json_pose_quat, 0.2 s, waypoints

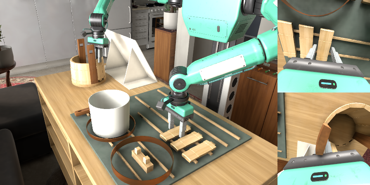R 561 -381 142, 12 7 -99, 27 -96 -3, 10. L 610 230 36, -3 1 -100, -15 -99 0, 50. Base. Camera 1166 650 541, -59 -67 -45, -75 66 0
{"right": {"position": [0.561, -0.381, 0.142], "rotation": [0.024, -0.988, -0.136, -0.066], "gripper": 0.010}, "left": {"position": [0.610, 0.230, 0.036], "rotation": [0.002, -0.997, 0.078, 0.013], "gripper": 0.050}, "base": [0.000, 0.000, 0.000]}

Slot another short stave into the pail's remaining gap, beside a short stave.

{"right": {"position": [0.561, -0.381, 0.135], "rotation": [0.022, -0.988, -0.136, -0.068], "gripper": 0.000}, "left": {"position": [0.611, 0.230, 0.031], "rotation": [0.001, -0.997, 0.078, 0.012]}}
